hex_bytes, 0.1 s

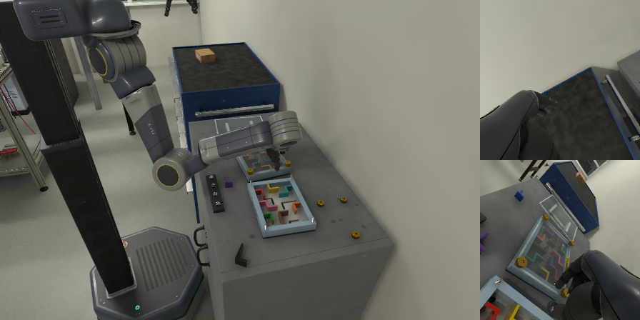R 103 553 726, 19 97 12, -21 -8 98, 10, tips 15 29 125, 15 65 125, 7 43 74, -10 41 66, -22 39 60. L -233 260 1324, 0 100 0, -90 0 -45, 96, tips 15 12 123, 21 -106 124, 4 -106 125, -13 -107 122, -28 -104 102. Base. Camera 643, 0 60 80, 100 0 0

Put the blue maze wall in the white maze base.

89E8C47EF7FA82A81BE3F800800800800800800800800800800800800800800800800800800800800800000800800800800800800800800800800800800800800800800800800
